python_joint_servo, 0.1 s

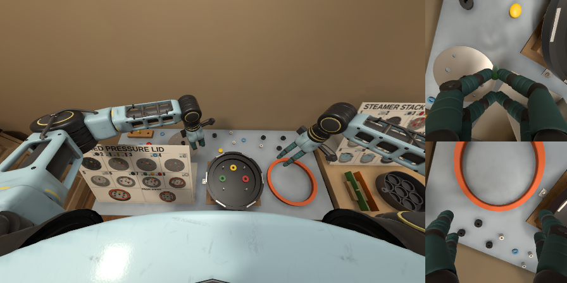R joints 32 82 -51 123 74 -78 -78, 364 -337 154, 0 0 -100, -48 88 0, 112, tips 19 -66 131, 19 66 131, -19 66 131, -19 -66 131. L joints 68 30 -90 100 69 -83 98, 428 73 119, 0 1 -100, -89 -45 0, 4, tips 19 8 130, 19 -12 131, -19 -5 130, -19 5 130. Torso joints 855. Base. Head 0 60. Camera 120 -2 678, 49 0 -87, 0 -100 0
right.servo_j([0.564, 1.440, -0.888, 2.154, 1.293, -1.368, -1.370])
right.gripper.move(0.112)
right.move_thumb(0.019, -0.066, 0.131)
right.move_index(0.019, 0.066, 0.131)
right.move_middle(-0.019, 0.066, 0.131)
right.move_ring(-0.019, -0.066, 0.131)
left.servo_j([1.188, 0.523, -1.569, 1.742, 1.207, -1.447, 1.713])
left.gripper.move(0.004)
left.move_thumb(0.019, 0.008, 0.130)
left.move_index(0.019, -0.012, 0.131)
left.move_middle(-0.019, -0.005, 0.130)
left.move_ring(-0.019, 0.005, 0.130)
torso.move(0.855)
base.move(0.000, 0.000, 0.000)
head.move(-0.001, 1.052)

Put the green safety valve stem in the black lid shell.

right.servo_j([0.564, 1.441, -0.888, 2.155, 1.294, -1.367, -1.370])
left.servo_j([1.212, 0.428, -1.608, 1.782, 1.207, -1.466, 1.458])
left.gripper.move(0.000)
left.move_thumb(0.019, -0.007, 0.123)
left.move_index(0.019, 0.012, 0.118)
left.move_middle(-0.019, 0.015, 0.118)
left.move_ring(-0.019, -0.015, 0.118)
